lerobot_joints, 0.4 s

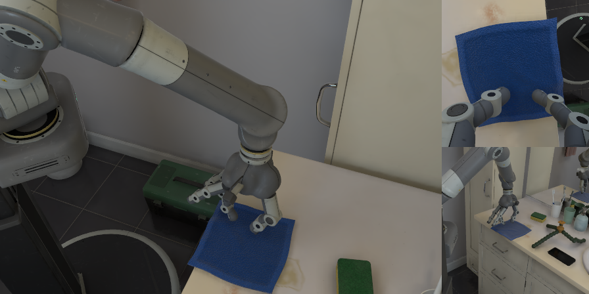R joints 72 40 43 107 -64 64 -145, 434 -358 968, -14 -11 -98, -55 83 -2, 33, tips 0 -20 176, 30 126 155, 0 36 178, -30 126 155. Torso joints 821. Camera 208 -868 1775, 23 66 -72, 93 -37 -5
{"j1.pos": 72.1, "j2.pos": 40.4, "j3.pos": 43.1, "j4.pos": 107.0, "j5.pos": -63.7, "j6.pos": 64.3, "j7.pos": -144.8, "grip.pos": 22, "thumb_x.pos": 0.0, "thumb_y.pos": -20.4, "thumb_z.pos": 175.8, "index_x.pos": 30.3, "index_y.pos": 126.0, "index_z.pos": 155.5, "middle_x.pos": 0.0, "middle_y.pos": 36.4, "middle_z.pos": 178.0, "ring_x.pos": -30.3, "ring_y.pos": 126.0, "ring_z.pos": 155.5, "t1.pos": 820.8}

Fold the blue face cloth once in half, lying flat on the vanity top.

{"j1.pos": 73.8, "j2.pos": 25.9, "j3.pos": 40.5, "j4.pos": 132.2, "j5.pos": -79.1, "j6.pos": 39.2, "j7.pos": -111.8, "grip.pos": 22, "thumb_x.pos": 0.0, "thumb_y.pos": -21.1, "thumb_z.pos": 175.7, "index_x.pos": 30.3, "index_y.pos": 126.0, "index_z.pos": 155.5, "middle_x.pos": 0.0, "middle_y.pos": 36.9, "middle_z.pos": 178.4, "ring_x.pos": -30.3, "ring_y.pos": 126.0, "ring_z.pos": 155.5, "t1.pos": 820.3}
